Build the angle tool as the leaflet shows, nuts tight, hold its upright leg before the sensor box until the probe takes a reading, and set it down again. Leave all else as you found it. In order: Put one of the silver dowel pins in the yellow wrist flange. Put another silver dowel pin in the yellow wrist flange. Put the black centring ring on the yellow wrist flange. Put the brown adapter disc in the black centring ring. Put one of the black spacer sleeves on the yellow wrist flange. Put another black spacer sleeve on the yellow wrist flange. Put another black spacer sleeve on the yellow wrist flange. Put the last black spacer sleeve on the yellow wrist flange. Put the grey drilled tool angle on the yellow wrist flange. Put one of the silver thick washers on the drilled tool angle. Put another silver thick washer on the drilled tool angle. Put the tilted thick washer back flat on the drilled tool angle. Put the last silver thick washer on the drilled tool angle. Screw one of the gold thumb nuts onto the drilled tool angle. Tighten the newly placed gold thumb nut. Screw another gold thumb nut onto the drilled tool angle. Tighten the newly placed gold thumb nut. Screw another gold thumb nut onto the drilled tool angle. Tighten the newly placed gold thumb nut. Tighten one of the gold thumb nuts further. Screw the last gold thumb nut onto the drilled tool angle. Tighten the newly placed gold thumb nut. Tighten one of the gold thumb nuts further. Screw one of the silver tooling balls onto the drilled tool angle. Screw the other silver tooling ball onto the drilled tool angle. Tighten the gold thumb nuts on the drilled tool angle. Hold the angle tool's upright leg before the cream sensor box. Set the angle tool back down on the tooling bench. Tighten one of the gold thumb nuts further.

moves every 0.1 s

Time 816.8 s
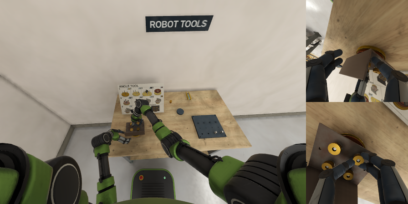C551 R466705351500600500576500565007t500488642i512517646m488508643e525641290 L446700321561577518441529575069t500544645i512458646m488458647e454655217 E500552

R500500499m500497499
Rt500508497i500488496
hold
Rt500508497
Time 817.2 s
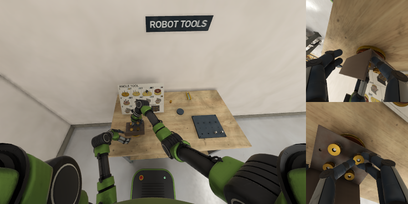C551 R466705351500600500579500562006t500489643i512517646m488506643e526642289 L446700321561577518441529575069t500544645i512458646m488458647e454655218 E500552

hold
Rt500507498i500488497
Rt500505498i500490497m500502501
Rt500503499i500492498m500503502
